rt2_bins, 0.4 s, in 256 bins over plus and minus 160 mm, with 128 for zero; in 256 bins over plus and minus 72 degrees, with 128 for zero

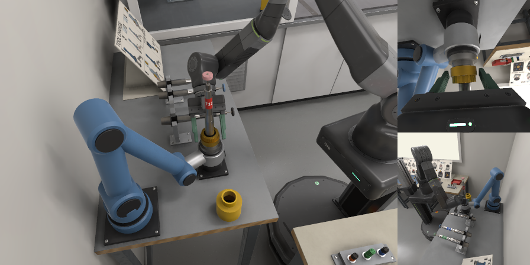R 543 -185 156, 22 79 -58, -96 28 0, 72. Camera 728 299 758, -20 -64 -75, -93 36 -6

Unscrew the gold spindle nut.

0 128 128 128 128 128 111 93
